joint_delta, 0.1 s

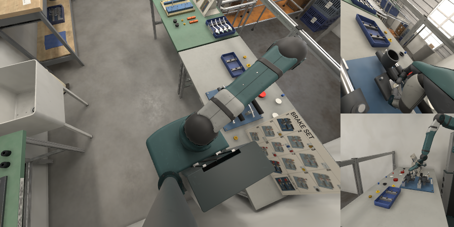R joints 77 62 105 -24 0, 201 -529 68, 0 0 -100, 23 -97 0, 6, tips 18 32 106, 18 61 108, 6 45 64. Torso joints 852. Base. Head -25 68. Camera -8 149 928, 34 -16 -93, -42 -91 0

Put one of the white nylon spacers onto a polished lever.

R500500501499500510t499492500i499509499m500499502 B500500500
